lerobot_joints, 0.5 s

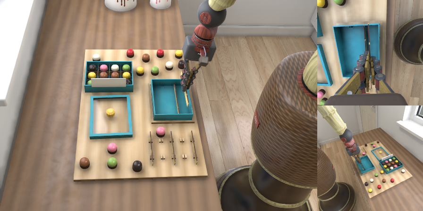R joints 13 4 44 113 19 13 51, 450 -79 883, 14 4 -99, -98 -11 -14, 1. Torso joints 260. Base. Camera 571 798 1722, -3 -68 -74, -100 -4 7
{"j1.pos": 13.4, "j2.pos": 4.0, "j3.pos": 43.6, "j4.pos": 112.8, "j5.pos": 19.3, "j6.pos": 12.8, "j7.pos": 51.5, "grip.pos": 1, "t1.pos": 260.2, "forward.pos": 0.0, "left.pos": 0.0, "turn_left.pos": 0.0}

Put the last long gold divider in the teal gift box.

{"j1.pos": 9.7, "j2.pos": 17.5, "j3.pos": 36.0, "j4.pos": 101.2, "j5.pos": 6.5, "j6.pos": 25.8, "j7.pos": 67.9, "grip.pos": 0, "t1.pos": 259.3, "forward.pos": 0.0, "left.pos": -0.2, "turn_left.pos": 0.0}
